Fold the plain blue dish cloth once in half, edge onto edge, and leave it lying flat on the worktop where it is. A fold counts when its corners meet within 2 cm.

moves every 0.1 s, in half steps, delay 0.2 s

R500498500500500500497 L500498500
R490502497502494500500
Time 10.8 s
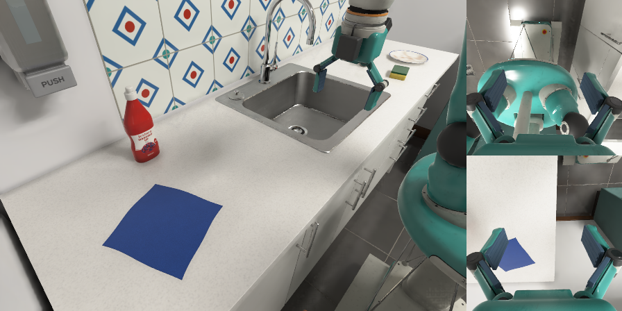C538 R555561373500600500571500430096e622510396 L602564295500600500429500570096e673512289

R477508489506486501493
R460514481510478503500
R444520475514472504497
R437524472516468504500
R435526470516466504497
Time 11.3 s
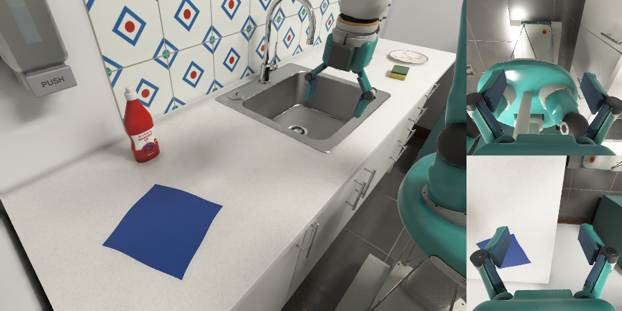C538 R548564370498600505579505439088e617510395 L602564295500600500429500570096e673512289

R435526468516466504500
R433528466516466504497
R432528466516466504500
R431530468516466504496
R433530466515468506500
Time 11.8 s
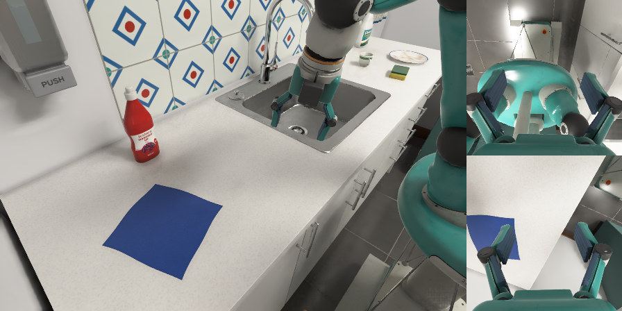C538 R530572361492598519594514469080e600513385 L602564295500600500429500570096e673512289

R432530466513468506497
R432530466514466504500
R432532466516466504497
R432532466515466506500
R433530466515466506497
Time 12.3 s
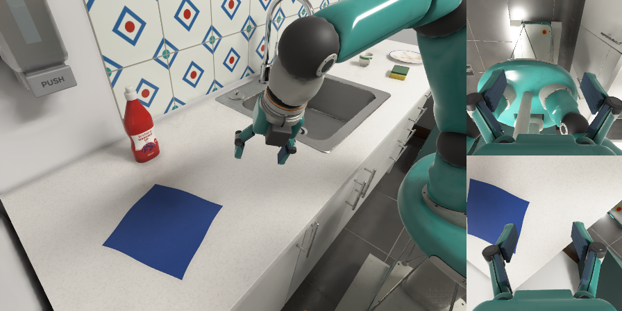C538 R511581351482594528598518502072e585520373 L602564295500600500429500570096e673512289

R433530466515466506500
R433532468516466504497
R435532468516466504500
R437530470513466506496
R439530471513466506500
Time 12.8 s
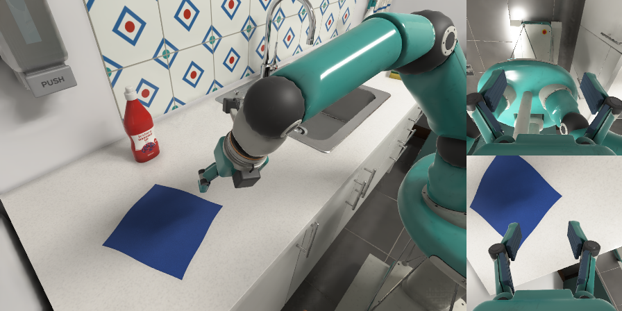C538 R493590342469589534592518535064e573531361 L602564295500600500429500570096e673512289

R441530475515466506497
R442530475516466504500
R444528477516466504497
R446528480513466506500
R448528482513466506497
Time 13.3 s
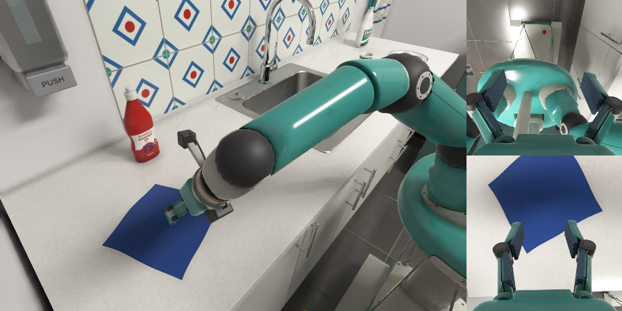C538 R477599334455583535575514565055e565544352 L602564295500600500429500570096e673512289

R451526484516466504500
R455526487516466504500
R459524489513466506500
R463524492513466506500
R464526498512476503500
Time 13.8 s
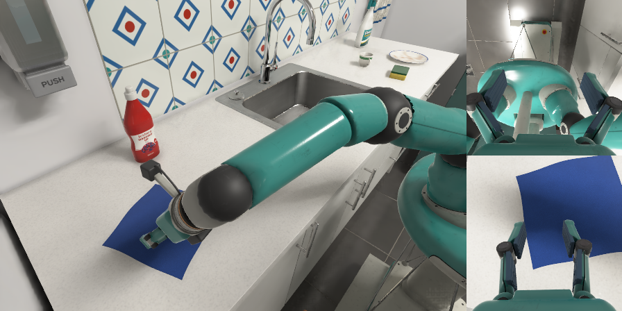C538 R463608329443576529550505586050e560555347 L602564295500600500429500570096e673512289

R464528502
R472522501500496502500
R488510503
hold
hold
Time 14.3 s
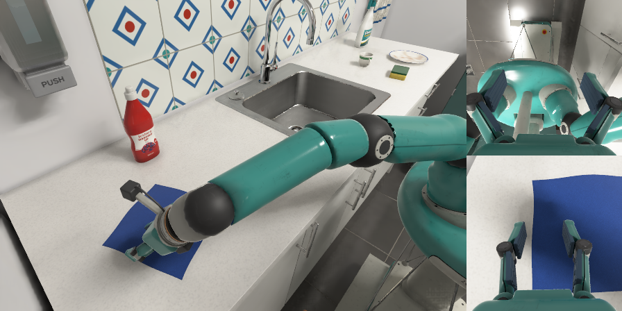C538 R455615328437573525537500593050e556566345 L601564295500600500429500570096e673512289

hold
hold
hold
R502492500
hold
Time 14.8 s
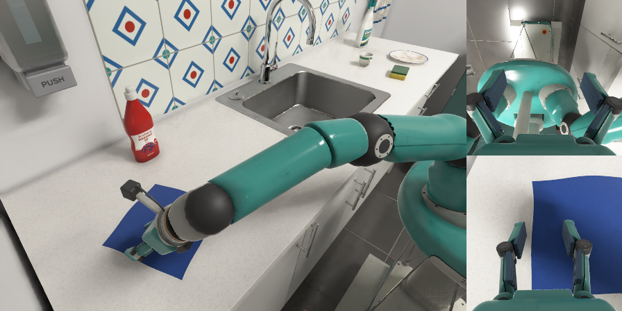C538 R455615328437573525537500593050e556566345 L602564295500600500429500570096e673512289

hold
hold
R500500502
R502504502502502498500
R502508504
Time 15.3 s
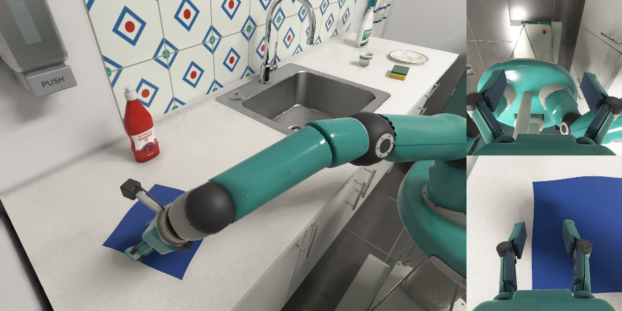C538 R455615328437573525537500593050e556566345 L602564295500600500429500570096e673512289

R502510504
R499508506
R502508504500502500500
R502510500
R500508500
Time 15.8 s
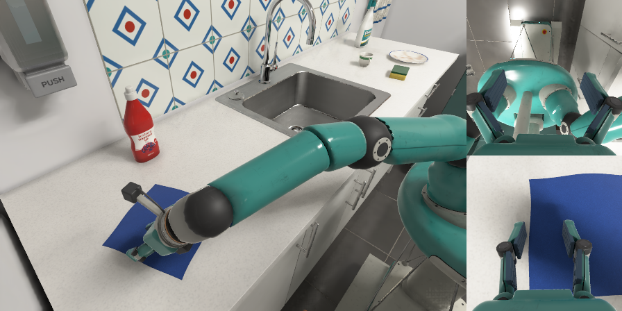C538 R455617329437573526538499593050e556568345 L602564295500600500429500570096e673512289

R500508500
R502508502
R502510500
R500508500
R500508500
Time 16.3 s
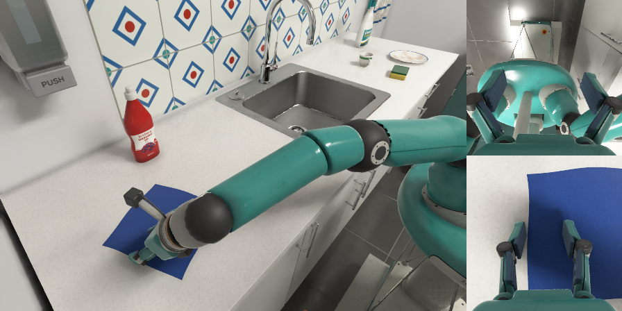C538 R455620329438573527539499592050e555569345 L602564295500600500429500570096e673512289

R500508502
R502510502
R502512502
R500498500500500500500
hold
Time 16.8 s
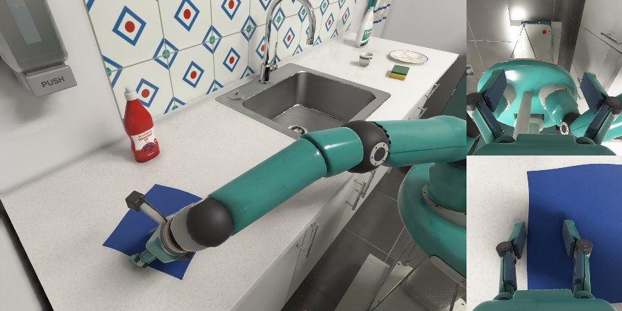C538 R455622329437573527539500592051e555570345 L602564295500600500429500570096e673512289

hold
R502498502500500498500
R502498502
hold
R502498502502500500490
